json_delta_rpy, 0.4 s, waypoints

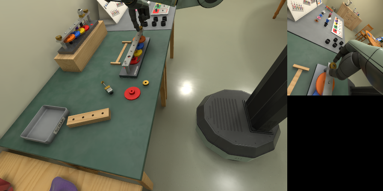R 688 -106 921, 0 0 -100, -27 -96 0, 15, tips 20 32 149, 21 80 150, 8 52 89, -13 49 80. Base. Camera 450 665 1310, 24 -58 -78, -97 -20 -15

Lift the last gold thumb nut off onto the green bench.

{"arm": {"position": {"x": 0.5, "y": 0.1, "z": -0.4}, "rotation": {"roll": 0.0, "pitch": 0.1, "yaw": 0.1}, "grip": 0.00, "thumb": {"thumb_x": -0.5, "thumb_y": 2.9, "thumb_z": 0.0}, "index": {"index_x": 0.5, "index_y": -7.0, "index_z": 0.1}, "middle": {"middle_x": -0.1, "middle_y": 0.3, "middle_z": -0.6}, "ring": {"ring_x": 0.0, "ring_y": 0.0, "ring_z": -0.3}}}
